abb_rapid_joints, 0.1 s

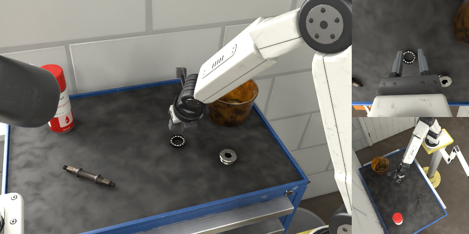R joints -25 24 120 -40 16 60, 541 162 51, 45 1 -90, 3 -100 0, 31. Camera -85 383 679, 70 -24 -67, -29 -96 3
MoveAbsJ [-24.7,23.8,119.6,-40.4,15.5,60.3], vmax, fine, tool0;
g_MoveTo 31.1;

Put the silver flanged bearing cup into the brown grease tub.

MoveAbsJ [-22.3,20.0,121.6,-20.3,19.7,36.6], vmax, fine, tool0;
g_MoveTo 65.3;
